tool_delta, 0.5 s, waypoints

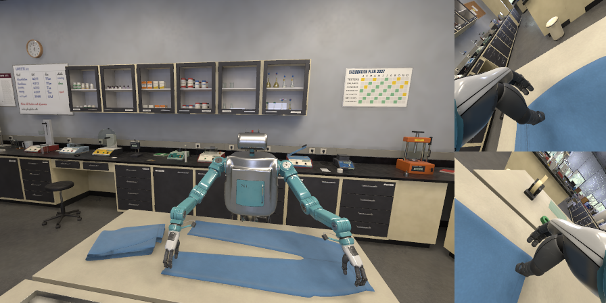R -257 715 929, -1 100 -2, -21 -2 -98, 55, tips 15 12 124, 21 82 125, 4 82 125. L 570 720 842, 1 100 -2, -24 2 97, 54, tips 15 -12 124, 21 -81 125, 4 -82 125. Base. Camera 778, 0 18 98, 100 -1 0

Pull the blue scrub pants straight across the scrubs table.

R498501548500500500499t500500500i500500499m500500500 L500498542500500501500t500500500i500499500m500500500
